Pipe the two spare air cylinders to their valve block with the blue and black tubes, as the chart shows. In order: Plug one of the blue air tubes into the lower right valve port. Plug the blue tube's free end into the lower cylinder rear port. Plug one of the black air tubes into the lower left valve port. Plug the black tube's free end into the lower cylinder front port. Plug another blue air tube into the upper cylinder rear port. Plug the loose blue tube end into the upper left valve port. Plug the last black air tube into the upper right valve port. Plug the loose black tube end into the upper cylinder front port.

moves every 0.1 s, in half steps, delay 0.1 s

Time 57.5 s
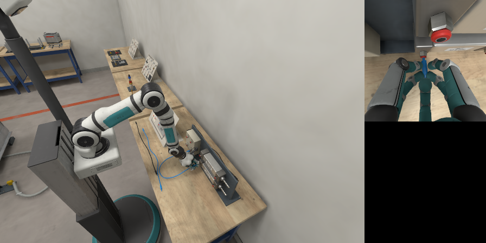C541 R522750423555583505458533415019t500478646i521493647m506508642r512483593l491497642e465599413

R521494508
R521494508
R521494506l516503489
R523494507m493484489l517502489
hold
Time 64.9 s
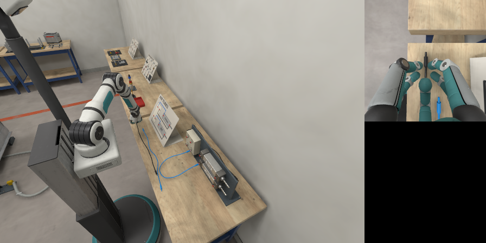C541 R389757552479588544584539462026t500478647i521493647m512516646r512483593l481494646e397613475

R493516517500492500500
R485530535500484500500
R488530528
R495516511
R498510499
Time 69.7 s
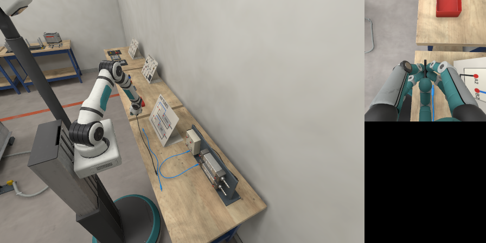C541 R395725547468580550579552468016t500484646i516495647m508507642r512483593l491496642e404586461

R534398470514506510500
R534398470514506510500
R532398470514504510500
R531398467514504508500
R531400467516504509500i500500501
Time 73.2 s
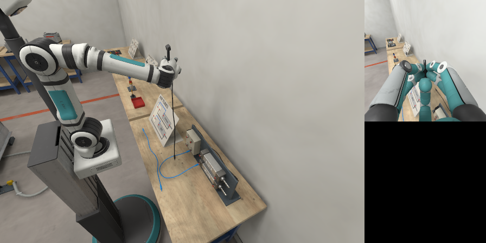C541 R490584463511519598558579479015t500484646i516495647m508507642r512483593l492496641e386547389

R576488420504526499500
R571486417504524499500
R563488412504524499500
R556488408502524499500
R551488405502524499500
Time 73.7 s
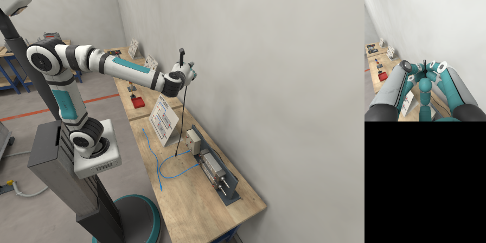C541 R508581443530515594553580470015t500484646i516495647m508506642r512483593l492496641e391547389

R544486400505524497500
R536488398505522497500
R529488396502522499500
R525488395502524499500
R519488393503524497500
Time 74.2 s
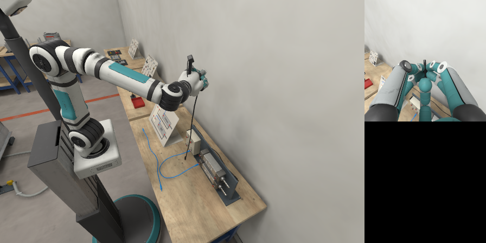C541 R520578417549512587547580463015t500484646i516495647m508506642r512483593l492496641e394547388

R517488392503524497500
R515488392502522499500
R513488393502522499500
R511488393503524497500
R509490400503524497500
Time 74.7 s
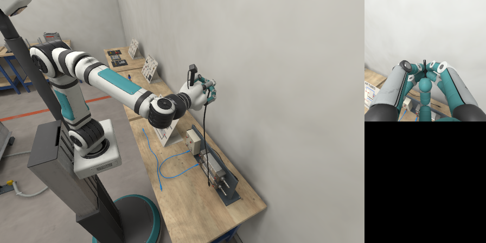C541 R526575388566509575540580456015t500484646i516495647m508506642r512483593l492496641e396547385

R504494438
R500498479500506500500
hold
hold
hold
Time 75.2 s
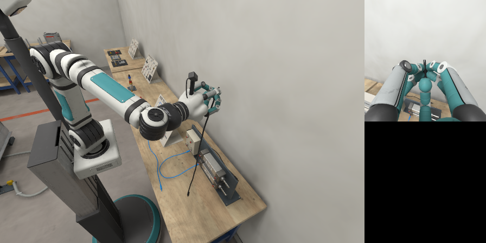C541 R527574374574507567535581452015t500484646i516495647m508506642r512483593l492496641e397547384

hold
hold
R497500503
hold
R499498502
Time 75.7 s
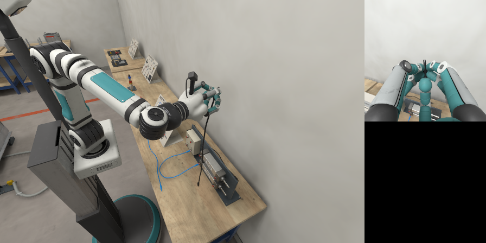C541 R527574374574507567535580452016t500484646i516495647m508507642r512483593l491496641e396547384

hold
hold
R501500454500510500500
R504502409500520500500
R505510391500524500500
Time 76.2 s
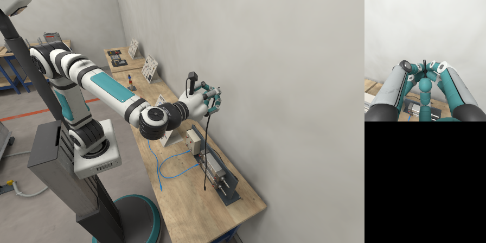C541 R528574371576507565534580451016t500484646i516495647m508507642r512483593l491496642e397547384

R504522395500524500500
R502546409499522504500
R500568429495520509500
R497586462492514512500
R492596491492506512500
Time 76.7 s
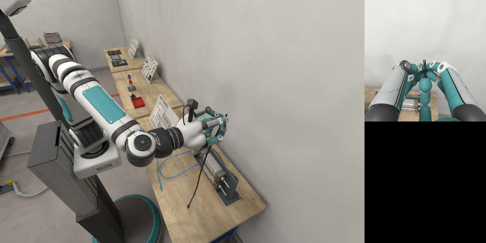C541 R529583345587510549521580445016t500484646i516495647m508507642r512483593l491496642e401548378

R489592517494500513500
R487584531495496511500
R486574540493492508500
R487566544493490508500
R486560548496488507500
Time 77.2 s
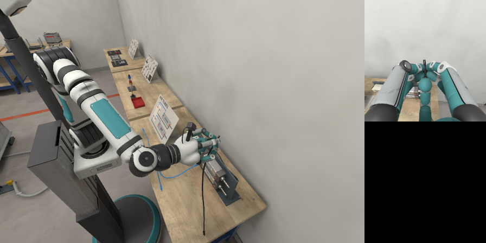C541 R526609350584523549514578440016t500484646i516495647m508506642r512483593l491496641e403549377

R485556550496486505500
R484554554496486505500
R485550556498486506500
R485548558499486504500
R484548560499484504500
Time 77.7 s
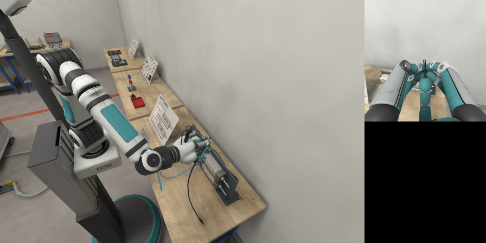C541 R523623362578528557517577439016t500484646i516495647m508506642r512483593l491496641e405549377

R484546562499484504500
R484544562499484502500
R484542562498486501500
R484544562497486503500
R486542563499488504500
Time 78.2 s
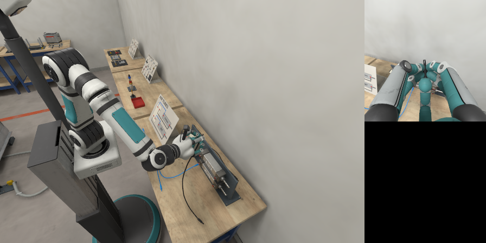C541 R519636379569530566523577441016t500484646i516495647m508506642r512483593l491496642e409550377

R486542563499488504500
R486544563496488505500
R484546560496490507500
R484548560496492507500
R484548562496492507500
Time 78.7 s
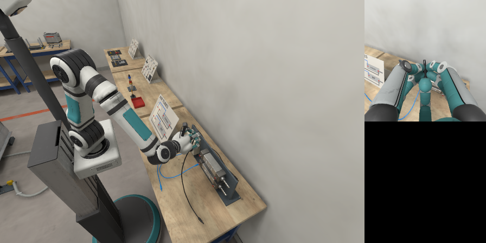C541 R515649398559535573526577441016t500484646i516495647m508506642r512483593l491496641e415552379

R486552563493494508500
R485556564490494512500
R483560566488494513500
R480566567485496514500
R478570567483496516500
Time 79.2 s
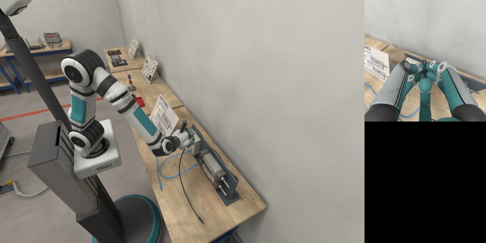C541 R511665415551547572522574437016t500484646i516495647m508506642r512483593l491496641e421553383

R476572568482496518500
R472576565480498519500
R471580564476498518500
R467582561473498519500
R466580559473500519500
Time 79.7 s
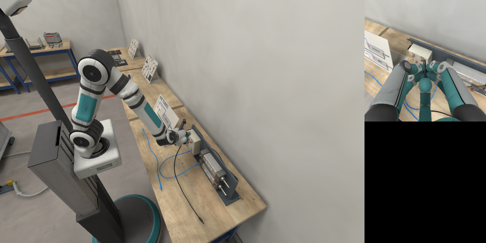C541 R505684431541565564513565425016t500484646i516495647m508506642r512483593l491496641e427556390

R461580553471502521500
R459582548469502520500
R459580540468504518500
R459574532466506515500
R465564521467510513500
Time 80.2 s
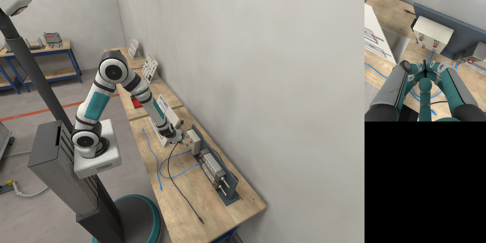C541 R493710446527588540501541409016t500484646i516495647m508506642r512483593l491496641e436563408

R469558514470510510500
R475554507472512504500
R480554504469516499500
R484548504470518495500
R491538503474516490500
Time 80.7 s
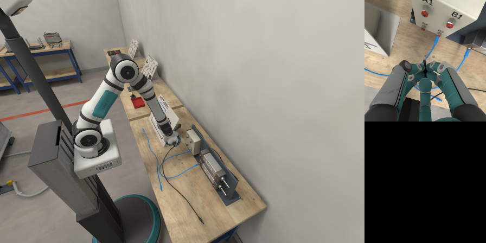C541 R487726449525596510488513402016t500484646i516495647m508506642r512483593l491496641e439572423

R498528501477514487500
R503524503478516481500
R508522509483516474500
R513518519486516469500
R517516528491514466500
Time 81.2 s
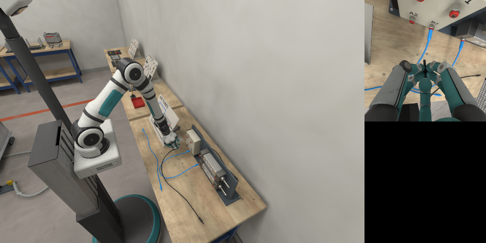C541 R488733450539592489475498403016t500484646i516495647m508506642r512483593l491496641e439579435

R518518539496510463500
R517528547500506465500
R516544546502504478500
R511558539501502490500
R509558528501500496500
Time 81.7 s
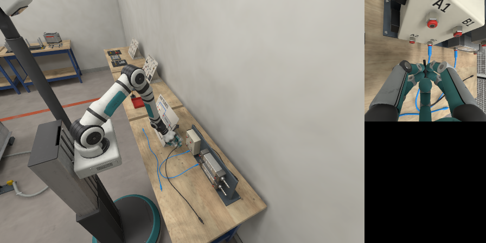C541 R493740460561577481467504406016t500484646i516495647m508506642r512483593l491496641e437594450

R505548518
R502526509
hold
hold
hold
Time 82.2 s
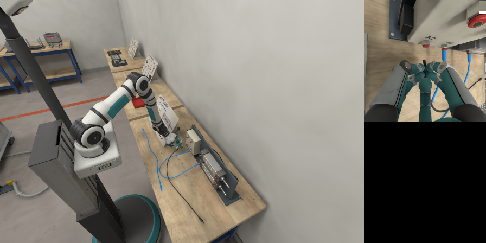C541 R495750465562576481467504406016t500484646i516495647m508506642r512483593l491496641e439604455

hold
hold
hold
R499496496
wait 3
R510498503501504496500
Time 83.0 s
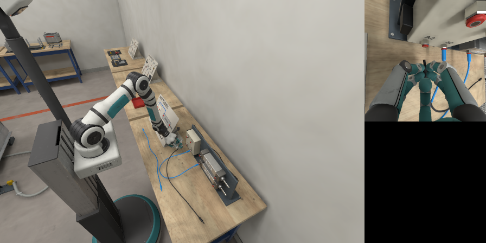C541 R495750465562576482467504406016t500484646i516495647m508506642r512483593l491496641e439604455

R518496510504508495500
R520496510504510493500
R520496510504510493500
R517496507501506496500
R513496506
